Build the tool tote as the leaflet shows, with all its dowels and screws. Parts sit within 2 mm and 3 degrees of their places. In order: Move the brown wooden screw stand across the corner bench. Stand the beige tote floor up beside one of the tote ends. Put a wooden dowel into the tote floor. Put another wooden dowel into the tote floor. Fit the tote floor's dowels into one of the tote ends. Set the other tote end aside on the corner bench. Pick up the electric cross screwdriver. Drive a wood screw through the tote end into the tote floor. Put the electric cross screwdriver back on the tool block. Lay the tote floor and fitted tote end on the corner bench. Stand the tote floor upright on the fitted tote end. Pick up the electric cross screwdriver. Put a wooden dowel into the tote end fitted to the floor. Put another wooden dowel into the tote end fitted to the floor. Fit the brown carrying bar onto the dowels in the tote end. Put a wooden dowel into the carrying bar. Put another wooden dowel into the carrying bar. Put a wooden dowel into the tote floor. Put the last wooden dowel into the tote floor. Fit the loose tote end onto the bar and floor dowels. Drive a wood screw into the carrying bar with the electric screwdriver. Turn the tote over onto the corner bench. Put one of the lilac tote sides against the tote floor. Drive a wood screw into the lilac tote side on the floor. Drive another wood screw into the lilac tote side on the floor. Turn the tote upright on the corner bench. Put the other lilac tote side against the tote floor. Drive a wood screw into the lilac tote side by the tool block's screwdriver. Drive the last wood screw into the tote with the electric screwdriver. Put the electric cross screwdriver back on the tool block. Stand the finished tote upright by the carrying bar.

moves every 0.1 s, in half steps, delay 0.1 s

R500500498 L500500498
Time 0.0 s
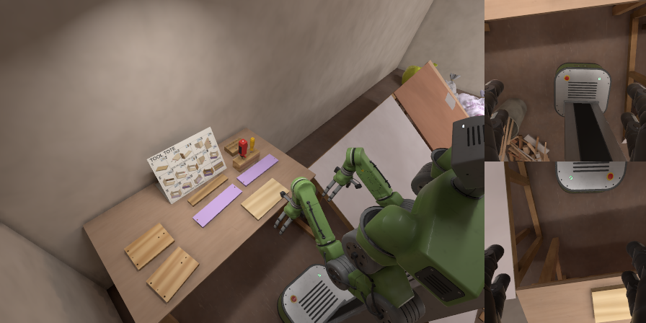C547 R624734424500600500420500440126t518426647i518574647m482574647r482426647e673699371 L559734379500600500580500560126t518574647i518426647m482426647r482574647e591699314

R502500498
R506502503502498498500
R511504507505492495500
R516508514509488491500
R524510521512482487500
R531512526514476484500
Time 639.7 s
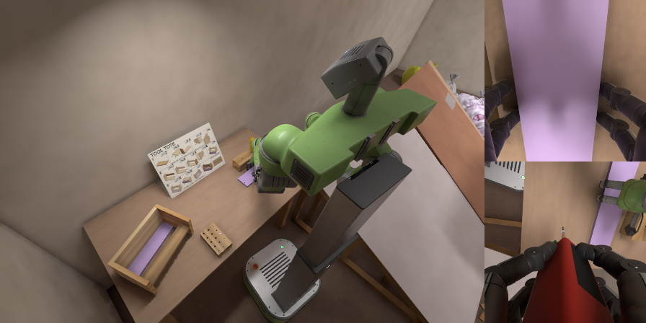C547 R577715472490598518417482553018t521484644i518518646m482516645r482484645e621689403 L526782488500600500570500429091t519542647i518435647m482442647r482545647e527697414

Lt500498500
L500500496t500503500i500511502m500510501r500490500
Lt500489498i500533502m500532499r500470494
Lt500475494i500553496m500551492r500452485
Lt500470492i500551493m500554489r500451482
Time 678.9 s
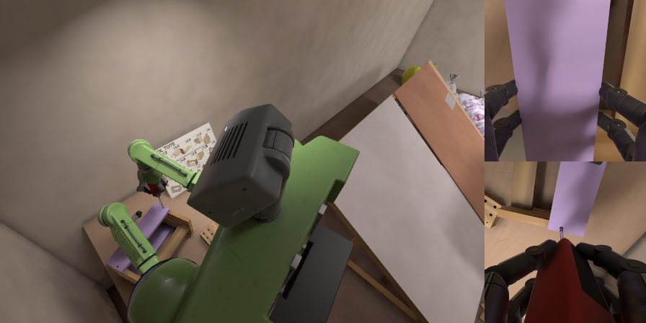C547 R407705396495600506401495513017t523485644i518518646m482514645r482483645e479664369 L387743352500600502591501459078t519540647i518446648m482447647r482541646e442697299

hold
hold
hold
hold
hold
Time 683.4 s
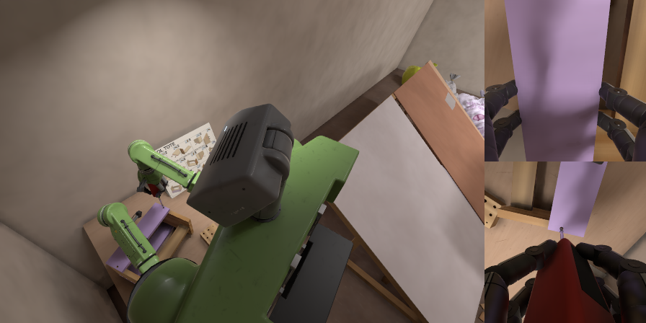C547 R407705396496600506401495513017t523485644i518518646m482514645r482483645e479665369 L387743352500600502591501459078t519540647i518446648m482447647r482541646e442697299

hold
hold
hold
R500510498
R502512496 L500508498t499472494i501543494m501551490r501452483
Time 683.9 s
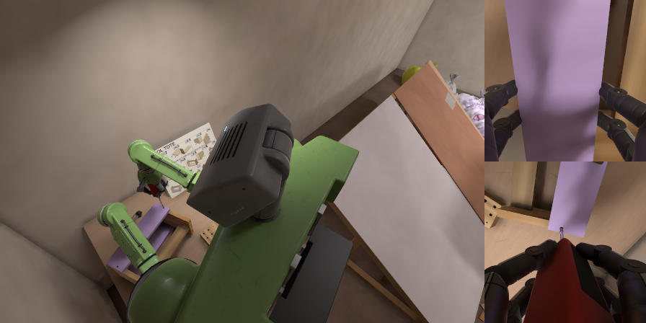C547 R407705396495600506401495513017t523485644i518518646m482514645r482483645e479665369 L387743352500600502591501459078t519540647i518446648m482447647r482541646e442697299

R502516496
R502518496
hold
R502520498
hold
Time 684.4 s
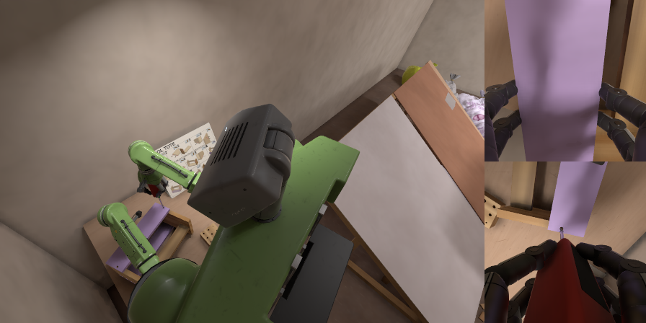C547 R407706396495600506401494513017t523485644i518518646m482514645r482483645e480665369 L387743352500600502591501459078t518540647i518446648m482446647r482540646e442697299

hold
R500520498
hold
R502520498
hold
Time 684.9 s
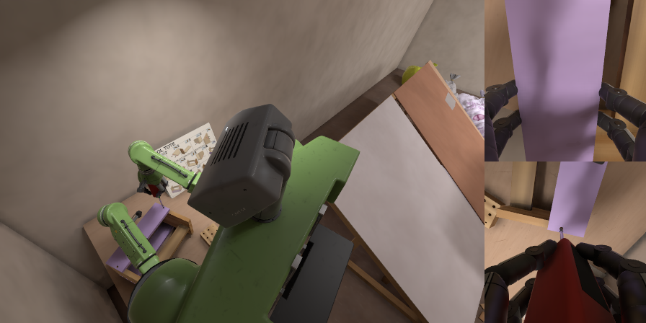C547 R407706396495600506401494513017t523485644i518518646m482514645r482483645e479665369 L387743352500600502591501459078t518540647i518446648m482446647r482540646e441697299

R502520496
hold
R502520498
R502520498
hold
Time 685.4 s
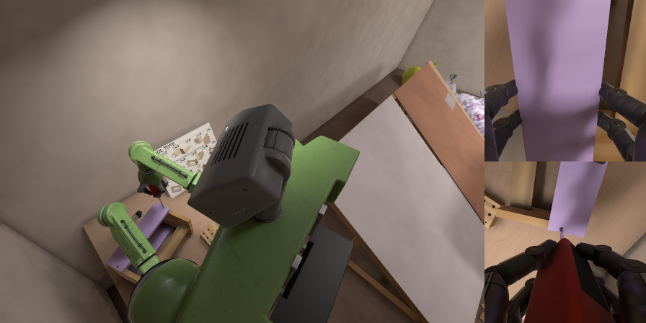C547 R407706396495600506401494513017t523485644i518518646m482514645r482483645e480666369 L387743352500600502591501459078t518540647i518446648m482446647r482540646e441697299

hold
R502520498
hold
R502520496
hold
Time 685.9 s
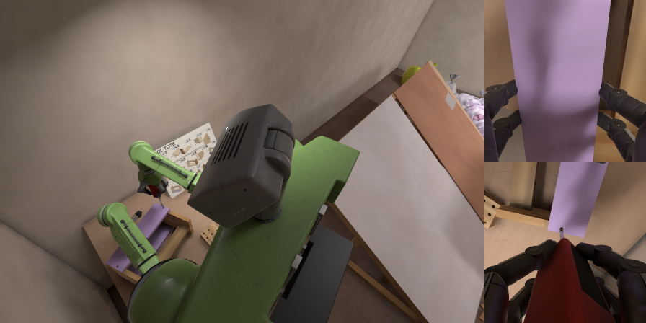C547 R407706396495600506401494513017t523485644i518518646m482514645r482483645e480666369 L387743352500600502591501459078t518540647i518446648m482446647r482540646e441697299

hold
hold
hold
hold
hold
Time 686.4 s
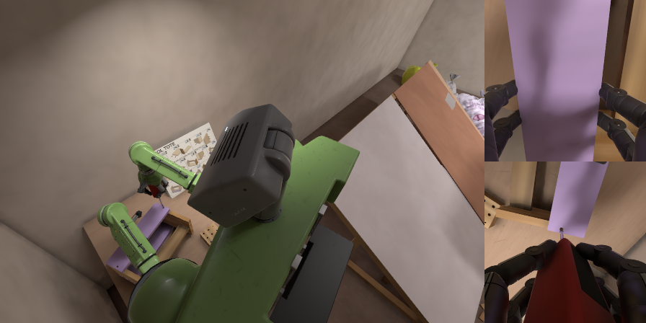C547 R407707396495600506401494513017t523485644i518518646m482514645r482483645e480666369 L387743352500600502591501459078t518540647i518446648m482447647r482541646e441697299

hold
hold
hold
hold
hold
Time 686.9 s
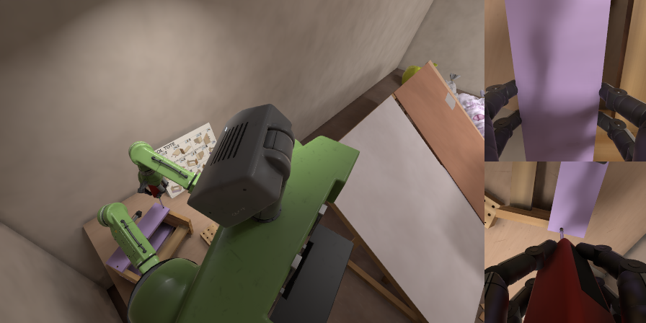C547 R407707396495600506401494513017t523485644i518518646m482514645r482483645e480666369 L387743352500600502591501459078t518540647i518446648m482447647r482541646e441697299

hold
hold
hold
hold
hold
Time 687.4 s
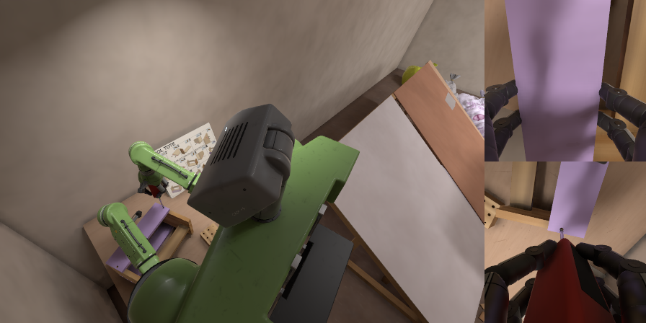C547 R407707396495600506401494513017t523485644i518518646m482514645r482483645e480666369 L387743352500600502591501459078t518540647i518446648m482447647r482541646e442697299

hold
hold
hold
hold
hold
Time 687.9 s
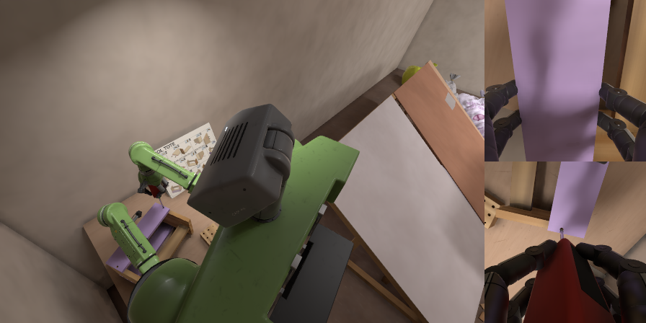C547 R407707396495600506401494513017t523485644i518518646m482514645r482483645e480666369 L387743352500600502591501459078t518540647i518446648m482447647r482541646e442697299

hold
hold
hold
hold
hold
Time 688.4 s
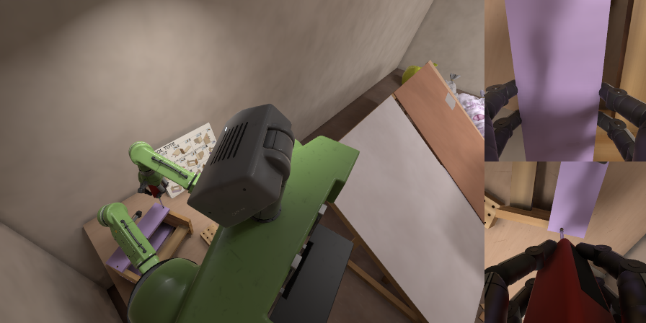C547 R407707396495600506401494513017t523485644i518518646m482514645r482483645e480666369 L387743352500600502591501459078t518540647i518446648m482447647r482541646e442697299

hold
hold
hold
hold
hold
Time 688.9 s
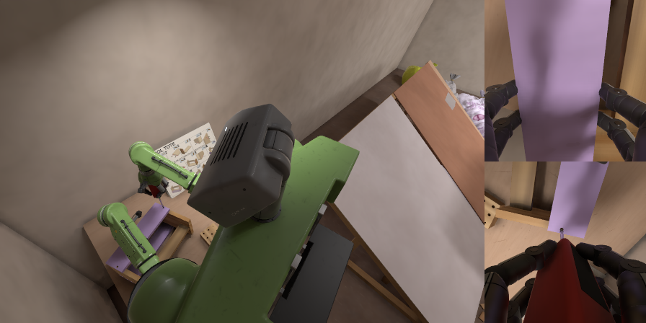C547 R407707396495600506401494513017t523485644i518518646m482514645r482483645e480666369 L387743352500600502591501459078t518540647i518446648m482447647r482541646e442697299

hold
hold
Rt495533479i501451465m501455467r501547466
hold
hold
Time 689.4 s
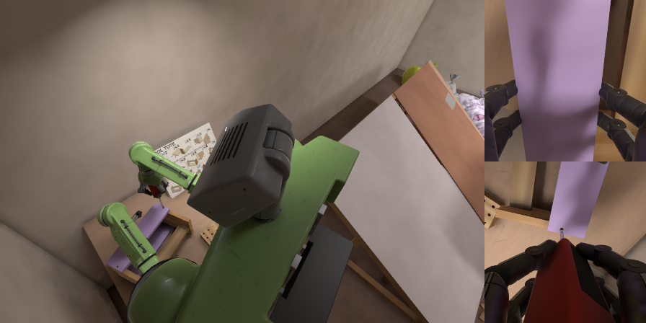C547 R407707396495600506401494513017t523485644i518518646m482514645r482483645e480666369 L387743352500600502591501459078t518540647i518446648m482447647r482541646e442697299

R502518498 L498508500
R502520498
R504522496
hold
R504524498t495532480i500450464r500547465
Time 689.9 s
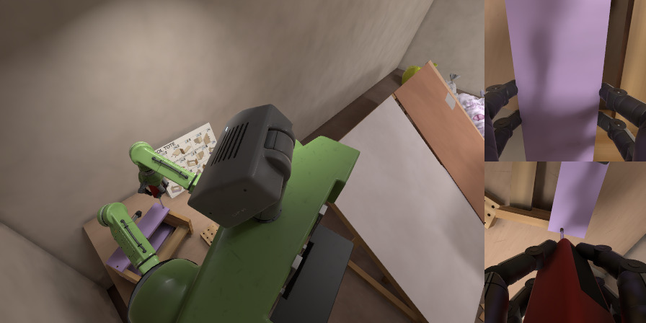C547 R407707396495600506401494513017t523485644i518518646m482514645r482483645e480666369 L387743352500600502591501459078t518540647i518446648m482447647r482541646e441697299

R502524498
hold
R502524498
hold
hold
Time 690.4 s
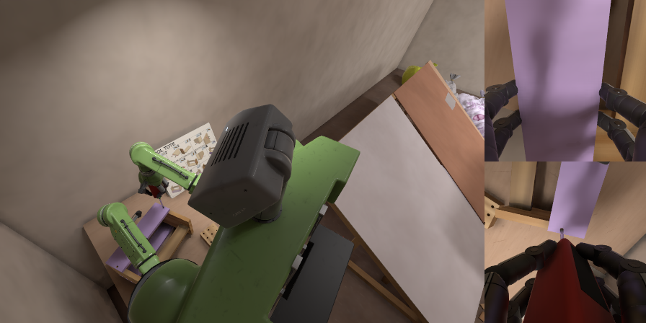C547 R407707396495600506401494513017t523485644i518518646m482514645r482483645e480667369 L387743352500600502591501459078t518540647i518446648m482447647r482541646e441697299

R502524498
hold
hold
R504524498
hold
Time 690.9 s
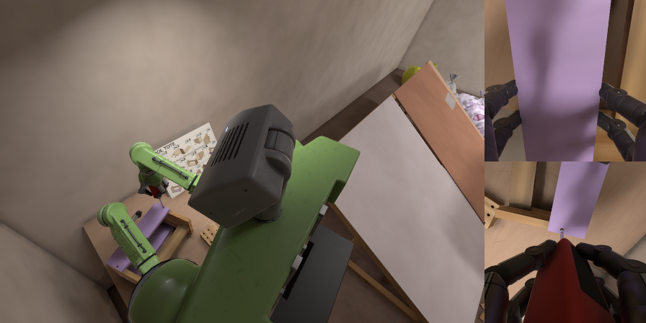C547 R407707396495600506401494513017t523485644i518518646m482514645r482483645e480667369 L387743352500600502591501459078t518540647i518446648m482447647r482541646e441697299

R502524498
R502524498
hold
hold
R502524498
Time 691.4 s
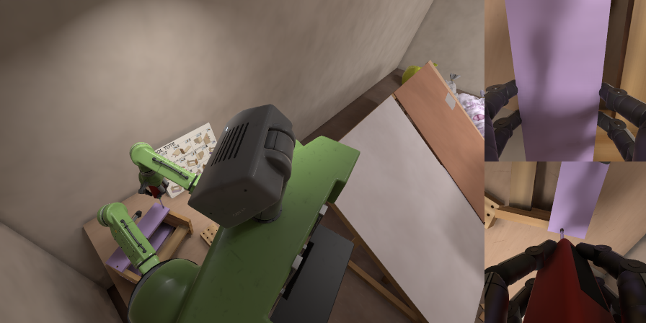C547 R407708396495600506401494513018t523485644i518518646m482514645r482483645e480667369 L387743352500600502591501459078t518540647i518446648m482447647r482541646e441697299

hold
R502526498
hold
hold
hold
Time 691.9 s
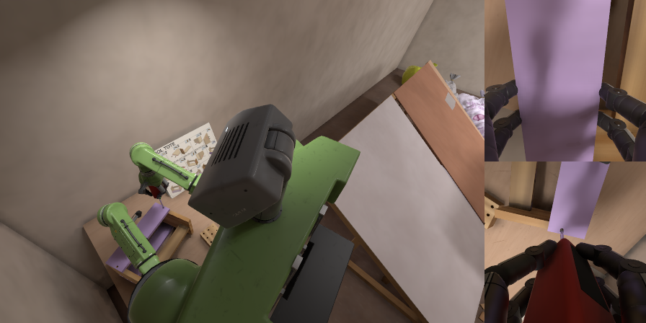C547 R407708396495600506401494513018t523485644i518518646m482514645r482483645e480667369 L387743352500600502591501459078t518540647i518446648m482447647r482541646e441697299

R502526498
hold
R504526498
hold
hold
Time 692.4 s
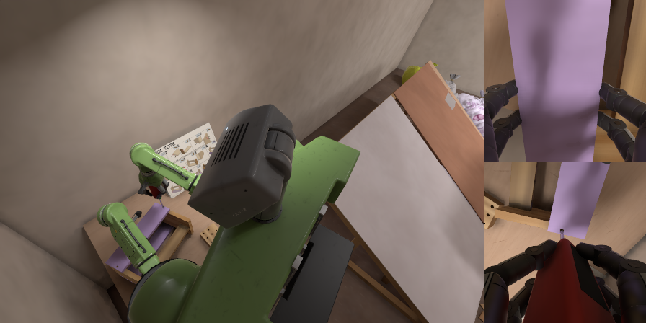C547 R407708396495600506401494512018t523485644i518518646m482514645r482483645e480667369 L387743352500600502591501459078t518540647i518446648m482447647r482541646e441697299

R502526498 Lt501472494i499543494m499550490r499452483
hold
R502526498 Li499543494m499550490r499452483
Lt500472494i499543494m499550490r499452483
hold
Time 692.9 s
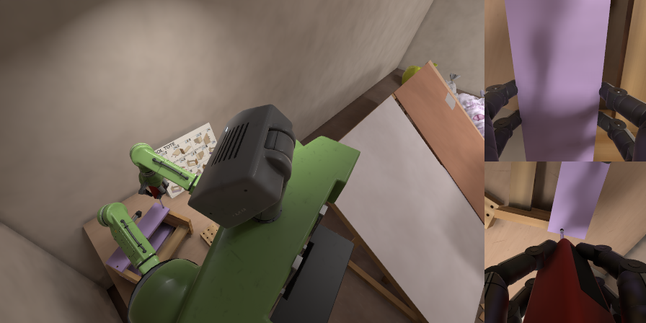C547 R407708396495600506401494512018t523485644i518518646m482514645r482483645e480667369 L387743352500600502591501459078t519540647i518446648m482447647r482541646e441697299

hold
R502526498
hold
hold
R504526498
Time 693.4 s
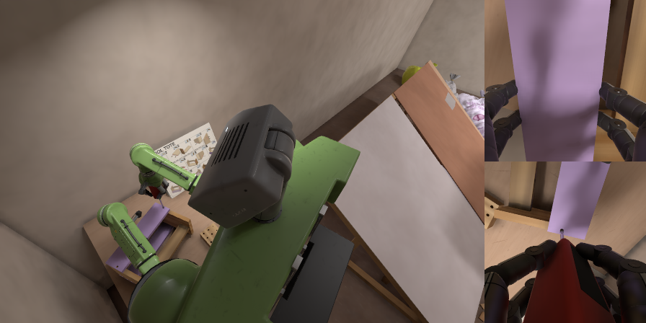C547 R407708396495600506401494512018t523485644i518518646m482514645r482483645e480667369 L387743352500600502591501459078t519540647i518446648m482447647r482541646e441697299

R504528498
hold
hold
hold
hold
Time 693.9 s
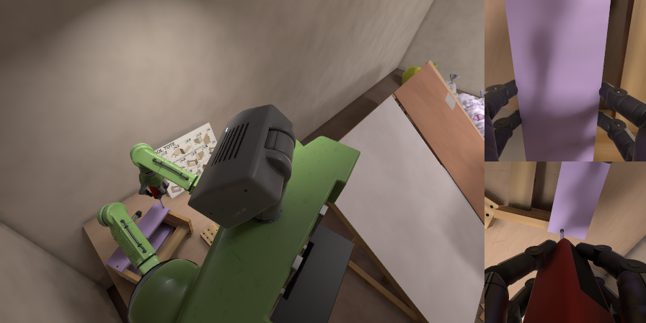C547 R407709396494600506401494512018t523485644i518518646m482514645r482483645e480667369 L387743352500600502591501459078t519540647i518446648m482447647r482541646e441697299

R502528498
hold
hold
hold
R502528500
